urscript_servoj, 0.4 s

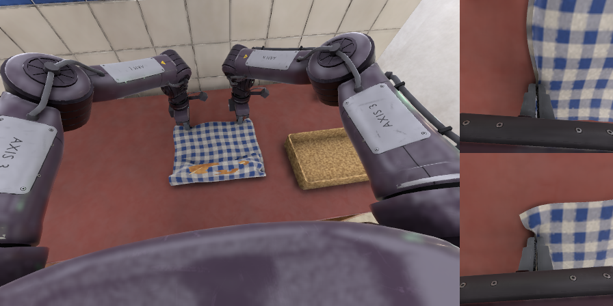R joints 93 5 -128 49 -62 26 49, 621 -113 13, 0 0 -100, -100 -1 0, 2. L joints 94 5 -127 51 -62 25 51, 618 107 13, 0 0 -100, -100 -1 0, 2. Torso joints 737. Base. Camera 124 -9 592, 51 -6 -86, -13 -99 0
servoj([1.6281, 0.0818, -2.2262, 0.8551, -1.0850, 0.4510, 0.8538]) # right
rq_move(249) # right
servoj([1.6320, 0.0883, -2.2148, 0.8824, -1.0832, 0.4355, 0.8958]) # left
rq_move(250) # left
set_torso([0.737])
set_base([0.000, 0.000, 0.0000])

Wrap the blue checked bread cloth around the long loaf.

servoj([1.6334, 0.0891, -2.2214, 0.8706, -1.0868, 0.4431, 0.8583]) # right
rq_move(254) # right
servoj([1.6367, 0.0972, -2.2095, 0.9003, -1.0846, 0.4266, 0.9013]) # left
rq_move(254) # left
set_base([0.000, 0.000, -0.0002])
